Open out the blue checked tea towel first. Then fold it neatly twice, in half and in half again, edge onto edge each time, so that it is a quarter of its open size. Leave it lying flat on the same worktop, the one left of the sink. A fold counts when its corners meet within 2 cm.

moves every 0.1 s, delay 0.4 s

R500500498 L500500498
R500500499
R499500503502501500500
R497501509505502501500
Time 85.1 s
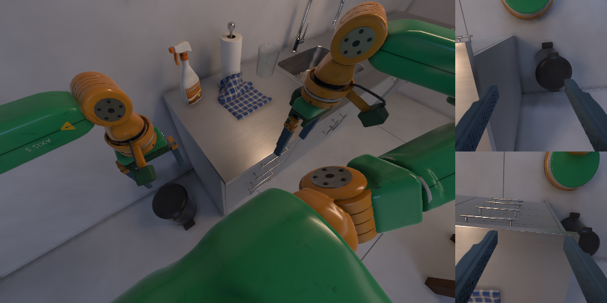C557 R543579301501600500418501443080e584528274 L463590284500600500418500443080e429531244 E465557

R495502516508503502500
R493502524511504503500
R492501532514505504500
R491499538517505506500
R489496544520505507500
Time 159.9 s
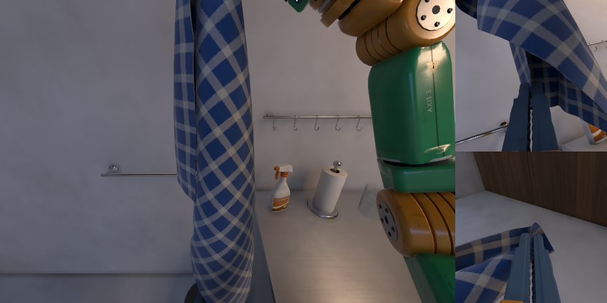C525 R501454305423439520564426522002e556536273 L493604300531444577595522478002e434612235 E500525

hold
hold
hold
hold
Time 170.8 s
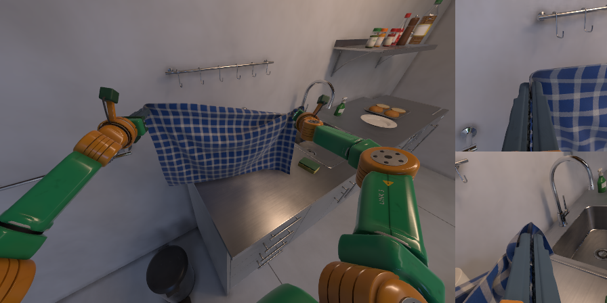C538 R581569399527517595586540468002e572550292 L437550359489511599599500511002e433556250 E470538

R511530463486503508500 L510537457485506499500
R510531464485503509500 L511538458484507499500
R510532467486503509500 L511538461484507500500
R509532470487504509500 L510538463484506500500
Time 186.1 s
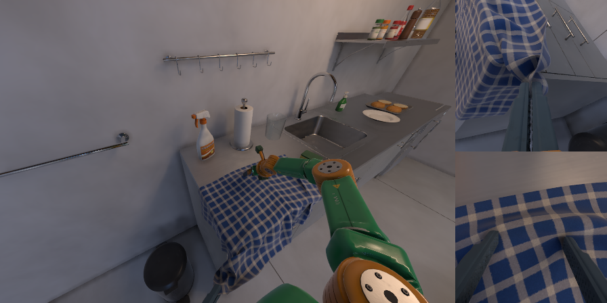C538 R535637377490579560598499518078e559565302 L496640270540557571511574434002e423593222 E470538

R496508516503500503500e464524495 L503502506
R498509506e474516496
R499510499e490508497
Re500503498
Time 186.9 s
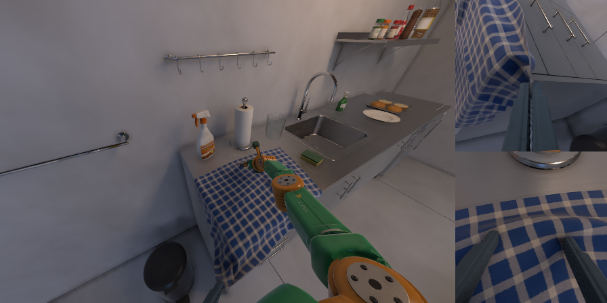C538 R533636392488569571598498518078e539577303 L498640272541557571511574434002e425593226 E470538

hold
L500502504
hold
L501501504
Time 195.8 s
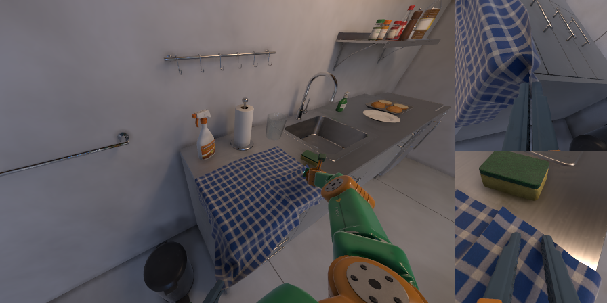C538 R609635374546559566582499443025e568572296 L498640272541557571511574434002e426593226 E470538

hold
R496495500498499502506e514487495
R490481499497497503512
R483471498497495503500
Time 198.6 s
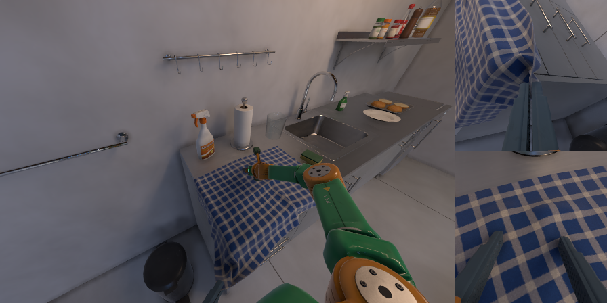C538 R534636382495568574600499508067e556568302 L498640271540557571511574434002e425593225 E470538

R491505515502500502500 L493499496
R491505516502500501500 L493499496
R491505516502500501500 L494499497
R492504514502500502500 L494499498
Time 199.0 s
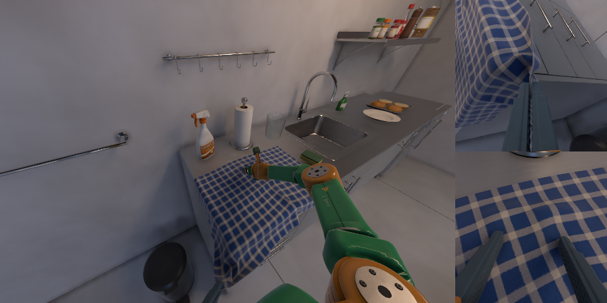C538 R533636384495567574600499508067e555568302 L497640271540557571511574434002e424592225 E470538

R495504509
hold
hold
hold
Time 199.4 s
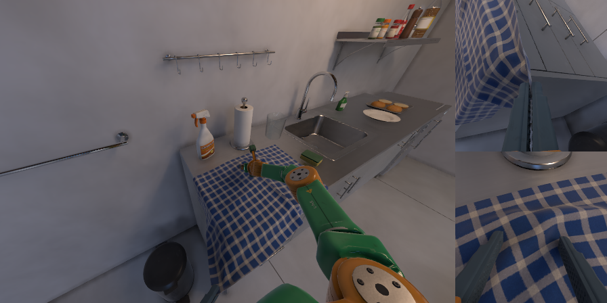C538 R530636390496564577600498507067e547572303 L494639269540557571511574434002e422591223 E470538

hold
hold
L500501500
L500500499
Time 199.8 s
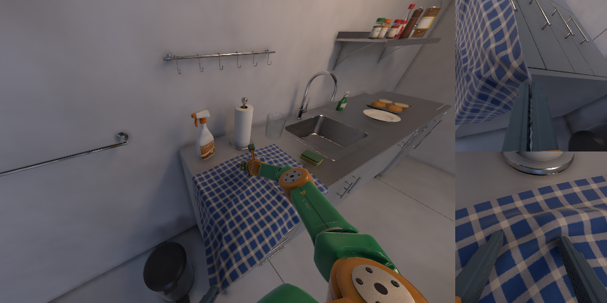C538 R529635391495563578600499507067e544573303 L494639268540557571511574434002e421590222 E470538

hold
R500504499499499501500
hold
hold
L500501501
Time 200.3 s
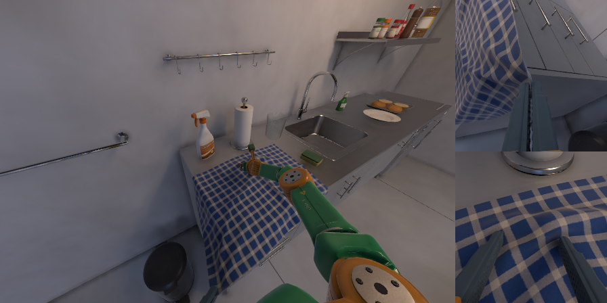C538 R529635391495563578600499507067e544573303 L494639268541557571511574434002e421591221 E470538

hold
hold
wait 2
R504500497 L497489510500497499500
R508495494499499501500 L493477520500495497500
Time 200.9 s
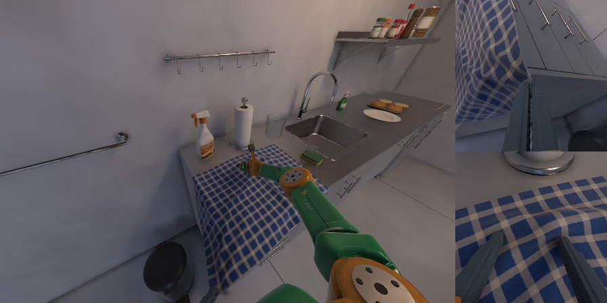C538 R529635391495563578600498508067e544573303 L493639268540557571511574434002e421590221 E470538

R513489492499499501500 L491469527500494496500
R514485489 L490465528501493495500e494474520
R515482487500498500500 L488461529502492495500e495468523
R515482486500498500500 L487459531502491495500e496464523
R516482486499498500500 L486457533501490494500e496463518
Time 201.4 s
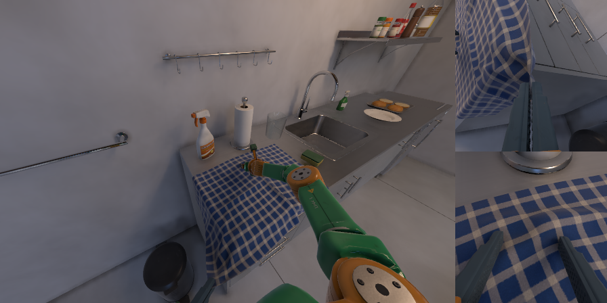C538 R531634389494563577600499508067e548571301 L491632272539557572516573434002e420588221 E470538

R516482487499498500500 L485455534502490494500
R515481487500498500500 L485454533502490493500
R513479486500498500500 L485453531502490492500
R512478485500497499500 L485451528503489491500
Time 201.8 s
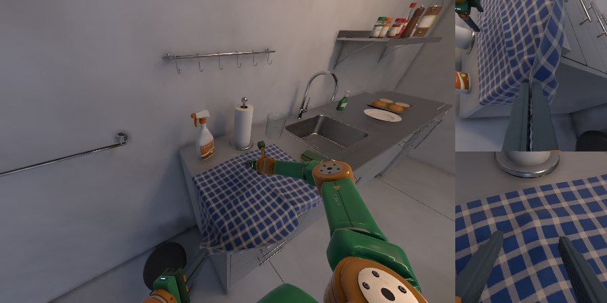C538 R537628384492564577599500510067e560565299 L486616285535554577529572437002e417575230 E470538

R511478484500496499500 L485450525504489490500
R510476484501494500500 L483448524505488487500
R509473484503492501500 L482445524506487484500
R509470483504489501500 L480441523508485480500
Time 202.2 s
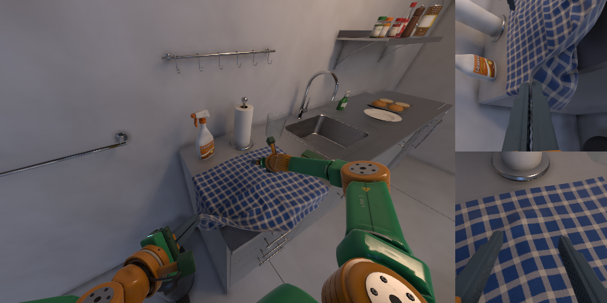C538 R543620379490564576599500513067e570560294 L480597299529550582544569442002e415560233 E470538

R510468483504486501500 L479439522510485477500
R510466483505484501500 L479437520512486475500
R509466483506482502500 L479436518513486473500
R507466484507481503500e509508480 L479436515514487471500
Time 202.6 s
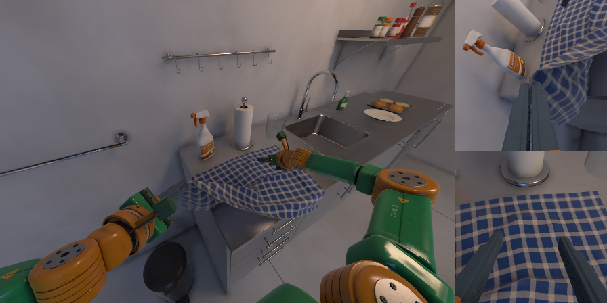C538 R547610373483563576597500522067e580558286 L473575309523540589566560456002e414550232 E470538

R507466486507481504497e505510488 L480438511514489471500
R505468488507482504500 L483441506513492471500
R503470490507482504496 L485443502512493472500
R499472490506483505500 L487445496512495473500
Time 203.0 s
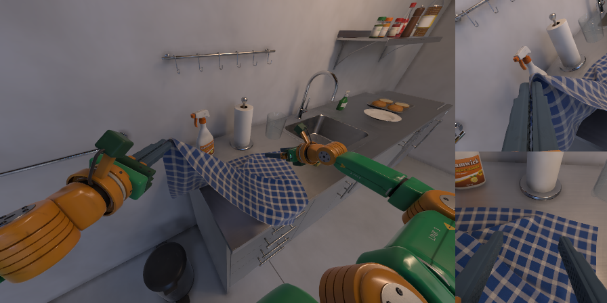C538 R551597366464557574590500544067e588559275 L465548318516519597591535479002e414547231 E470538

R495473488506483506500 L489446492511497473500
R490474485506483506500 L489446489510498472500
R485474484506483506497 L488445486510499472500
R481475482506483507500 L488447484511501472500
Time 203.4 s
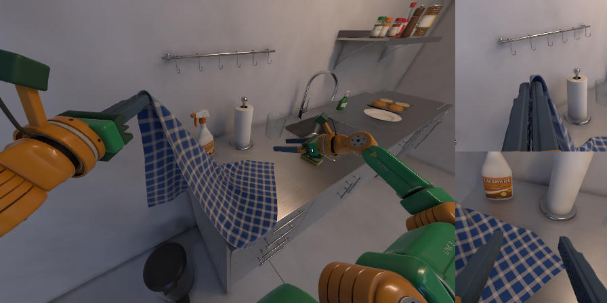C538 R554585362442548566576500565063e589562271 L459523320508497600600498492002e415546233 E470538

R478477480505483508500 L487449483511502472500
R475479479504484508500 L487452483510503473500e509493508
R474481478504484508497 L488455483509504474500
R474484478503485508500 L489460483509504476500
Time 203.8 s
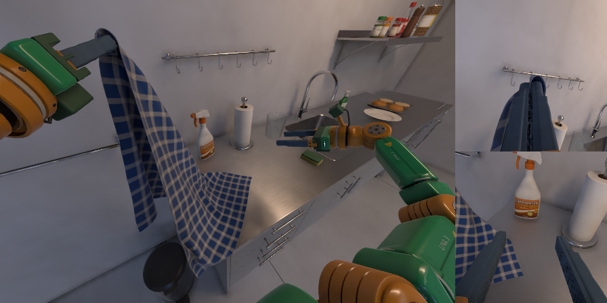C538 R549574357424537554558500582060e587561274 L455501316503482598591461490002e418542234 E470538

R474486479502486507500 L489465484509503479500
R475488480502487506500 L489471485507503482500
R477490480501488506500 L490476486506503484500
R476491480501488506500 L491479486506503485500
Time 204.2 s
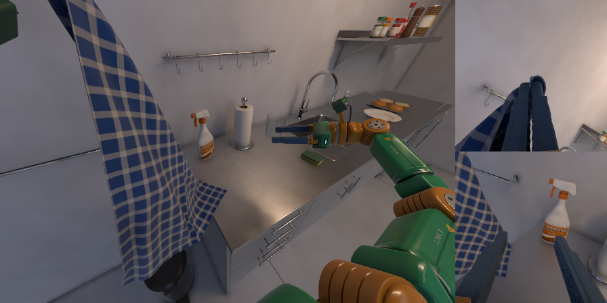C538 R539566349410525537538500593057e586559277 L450481309499469595569431478002e421539236 E470538

R474492480501489506497 L491481486506503486500
R473493479501489505500 L491482486505503487500
R473494478500490505500 L492484486505503488500
R473494478500490505500 L492485486505503488500
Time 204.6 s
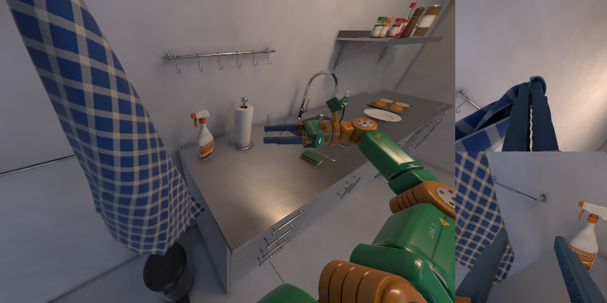C538 R529561342403515521521500598057e585558279 L446470304495461592549419469002e423535237 E470538

R473494479500491505500 L492485487505503489500
R473495480500491504500 L493486488505503490500
R474496481500492504500 L493488488504502491500
R476496482499493504500 L493490488504502492500
